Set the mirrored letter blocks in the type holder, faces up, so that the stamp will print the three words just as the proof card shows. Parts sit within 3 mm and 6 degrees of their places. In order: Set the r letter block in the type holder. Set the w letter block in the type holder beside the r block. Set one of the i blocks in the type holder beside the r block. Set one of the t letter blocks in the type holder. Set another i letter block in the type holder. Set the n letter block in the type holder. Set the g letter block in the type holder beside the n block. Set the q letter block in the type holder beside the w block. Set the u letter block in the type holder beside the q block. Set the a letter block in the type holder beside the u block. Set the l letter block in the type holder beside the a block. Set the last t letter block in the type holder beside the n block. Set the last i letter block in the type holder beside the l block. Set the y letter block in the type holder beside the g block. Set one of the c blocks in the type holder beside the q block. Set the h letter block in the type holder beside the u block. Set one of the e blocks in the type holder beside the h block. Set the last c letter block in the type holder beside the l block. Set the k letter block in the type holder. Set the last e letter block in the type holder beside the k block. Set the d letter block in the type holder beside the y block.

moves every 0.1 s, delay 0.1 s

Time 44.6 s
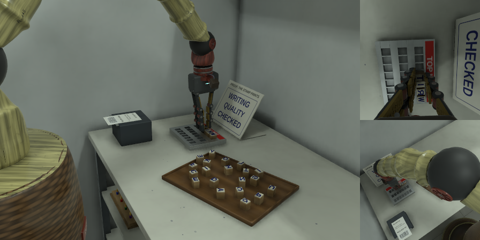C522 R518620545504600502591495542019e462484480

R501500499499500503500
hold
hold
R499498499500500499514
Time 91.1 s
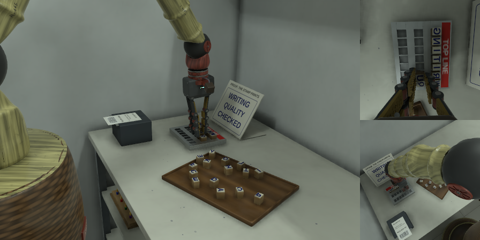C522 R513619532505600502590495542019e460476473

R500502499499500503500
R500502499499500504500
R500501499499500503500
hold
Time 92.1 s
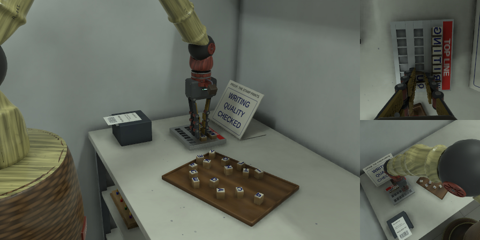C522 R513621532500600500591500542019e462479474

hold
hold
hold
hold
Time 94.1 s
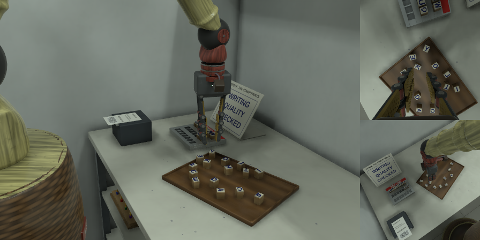C522 R519604484500600501599500516028e459457444

R504502452499508500500
R504504455499507500500
R503507457499507500500
R504509463499506500500
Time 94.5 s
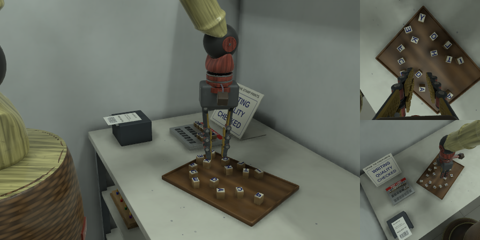C522 R521606463500600501600500505028e461455435

R503513468499505500500
R502517476499504500500
R501519485e517511499
R500517492499501499500
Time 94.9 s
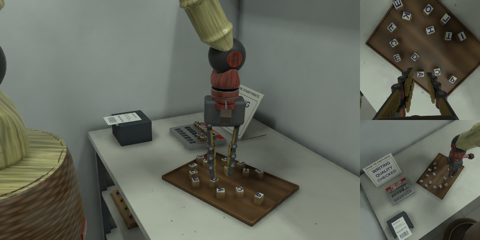C522 R523611450500600501600500497028e465458429

R499513496
R498508498
hold
hold
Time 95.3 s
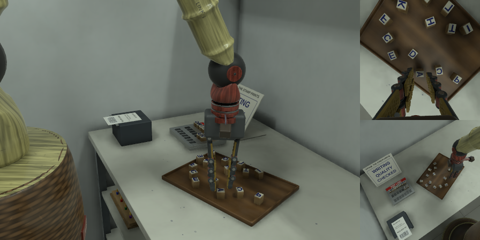C522 R523618448500600500600500496028e469461430

hold
hold
R499503500
R499507500
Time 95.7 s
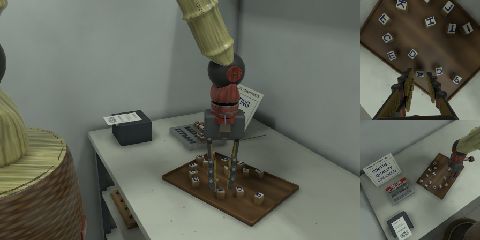C522 R523618448500600500600500496028e469461430

R499509499
R500507499
hold
hold
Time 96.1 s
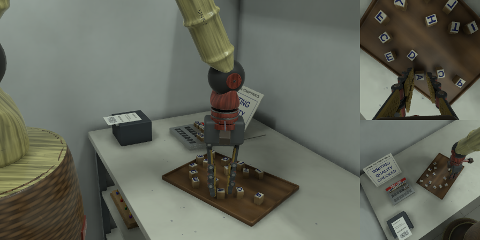C522 R523622448500600500600500496028e471463431

hold
R499499499500499500481
R500499499
hold
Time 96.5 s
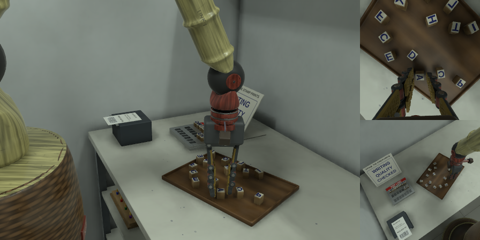C522 R523622448500600499600500497028e471464431

hold
hold
hold
hold
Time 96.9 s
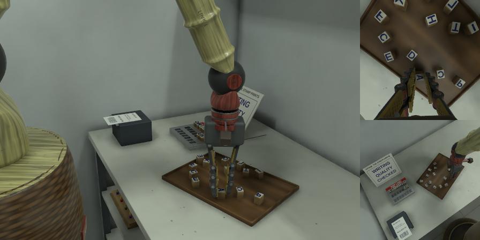C522 R523622448500600499600500497020e471464431

hold
R499493499
R499485499
R499474504
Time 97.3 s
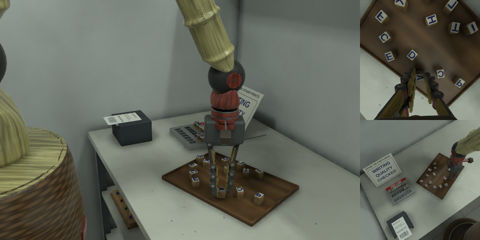C522 R523621448500600500600500497019e471463430

R497464512501499500500
R496463524500496500500
R494470538500494501500
R494481548500493501500
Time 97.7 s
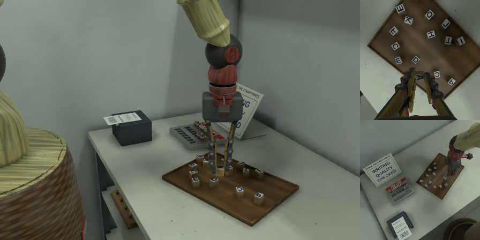C522 R522607455501600500600499500019e463456431

R494488553500492501500
R493493553501492500500
R492496553501492500500
R492497553501492500500
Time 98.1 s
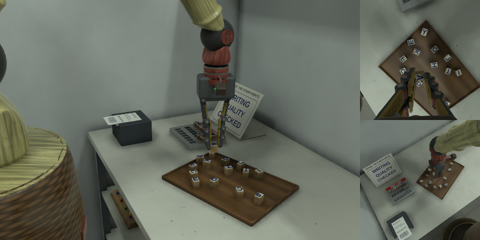C522 R520603478500600499599500512019e460455441

R492498553501491500500
R492499553502491499500
R492500553502492499500
R492499552502492499500
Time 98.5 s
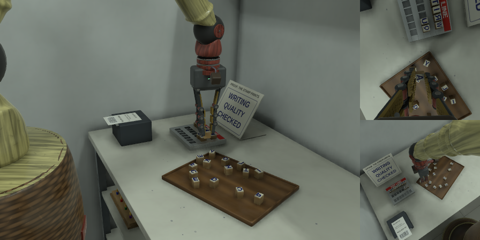C522 R516603501501600499597499524019e458459452

R492501549501492499500
R493503545501493499500
R494504542502494499500
R494506538502494499500
